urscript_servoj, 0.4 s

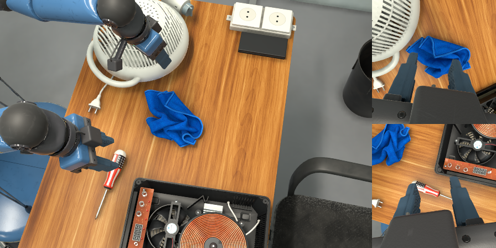R joints -2 15 112 12 -102 -17, 574 -151 269, 40 21 -89, 42 -91 -3, 44. L joints -15 25 89 -14 -102 69, 608 132 217, 24 18 -95, 84 -53 11, 46. Torso joints 735. Camera 809 -438 1108, -10 41 -90, 98 20 -1
servoj([-0.0425, 0.2585, 1.9538, 0.2023, -1.7765, -0.2969]) # right
rq_move(135) # right
servoj([-0.2579, 0.4292, 1.5621, -0.2490, -1.7882, 1.2040]) # left
rq_move(132) # left
set_torso([0.735])

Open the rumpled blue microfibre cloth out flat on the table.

servoj([-0.0424, 0.2399, 2.0442, 0.2709, -1.7533, -0.3656]) # right
servoj([-0.3559, 0.4943, 1.4518, -0.3334, -1.7700, 1.5232]) # left
